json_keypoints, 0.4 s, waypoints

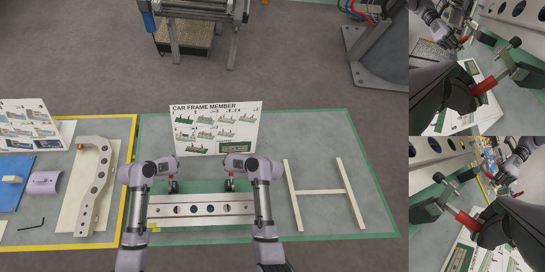R 491 -116 162, 48 2 -87, -3 100 0, 0, tips 16 43 123, 21 53 125, 5 45 122, -12 43 55, -28 40 51. L 482 146 161, 49 2 -87, -4 100 0, 0, tips 15 -42 123, 21 -50 125, 5 -45 122, -12 -43 56, -28 -40 51. Base. Head 0 64. Camera 222 0 985, 44 0 -90, 0 -100 0
{"right": {"points": [433.3, -117.5, 266.8, 491.8, -125.6, 161.9, 491.2, -105.6, 161.9], "thumb": [15.7, 43.0, 122.7], "index": [20.9, 52.7, 125.1], "middle": [5.0, 45.0, 122.0], "ring": [-11.8, 42.9, 55.5], "little": [-27.7, 39.9, 50.8]}, "left": {"points": [423.4, 144.1, 265.2, 481.8, 156.1, 160.5, 482.5, 136.1, 160.6], "thumb": [15.1, -41.7, 122.7], "index": [20.7, -50.5, 124.6], "middle": [5.0, -45.0, 121.7], "ring": [-11.8, -43.1, 55.6], "little": [-27.7, -40.1, 50.6]}, "base": [0.0, 0.0, 0.000], "head": [-0.001, 1.116]}

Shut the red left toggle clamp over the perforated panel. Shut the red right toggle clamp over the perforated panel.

{"right": {"points": [419.0, -118.7, 271.4, 485.3, -126.6, 171.2, 484.6, -106.6, 171.2], "thumb": [18.2, 66.6, 111.1], "index": [20.1, 36.6, 118.0], "middle": [5.0, 36.3, 116.7], "ring": [-11.6, 42.5, 55.9], "little": [-27.5, 40.0, 50.7]}, "left": {"points": [407.7, 140.1, 269.2, 474.3, 152.0, 169.6, 475.0, 132.0, 169.7], "thumb": [18.2, -65.3, 111.8], "index": [19.8, -36.0, 118.1], "middle": [5.0, -38.3, 118.1], "ring": [-11.6, -43.2, 55.6], "little": [-27.5, -40.2, 50.5]}, "base": [-0.1, 0.0, 0.000], "head": [0.002, 1.116]}
